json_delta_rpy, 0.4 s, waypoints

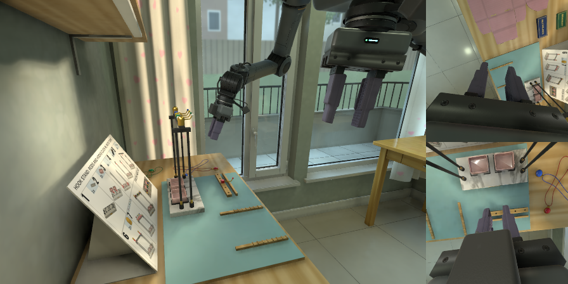R 376 -265 249, 34 -7 -94, -6 -100 5, 22. L 342 245 404, 16 0 -99, 81 -57 13, 34. Base. Camera 654 490 472, -33 -90 -30, -94 35 -2

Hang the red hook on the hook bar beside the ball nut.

{"right": {"position": {"x": -45.8, "y": -23.3, "z": -147.3}, "rotation": {"roll": 2.9, "pitch": 5.1, "yaw": -3.8}}, "left": {"position": {"x": 0.4, "y": -0.1, "z": 0.2}}}
